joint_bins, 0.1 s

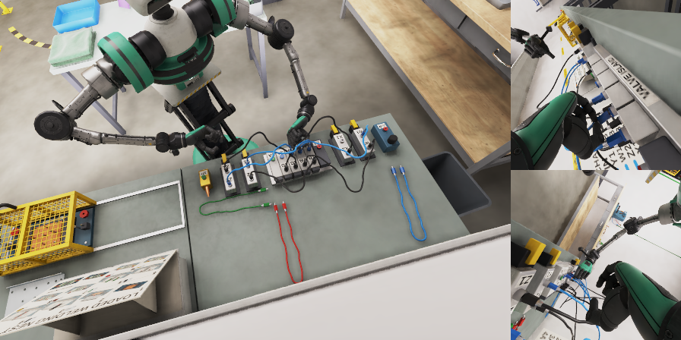R joints 4 87 -43 135 40 13 -67, 371 -127 181, 91 33 -26, -35 94 0, 12, tips 17 28 107, 17 66 108, 6 43 74, -10 40 66, -21 39 59. L joints 49 45 -74 72 -3 40 -27, 590 117 101, 88 -45 -13, 45 89 -1, 0, tips 19 -38 106, 19 -54 107, 7 -45 63, -10 -43 56, -22 -42 51. Torso joints 334. Base. Camera 900 -344 992, -38 26 -89, 69 71 -9

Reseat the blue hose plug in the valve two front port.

128 128 128 128 128 128 128 30 128 128 128 128 128 128 128 128 128 128 128 128 128 128 128 128 128 128 128 128 128 128 0 128 128 128 128 128 128 128 128 128 128 128 128 128 128 128 128 128 128 128
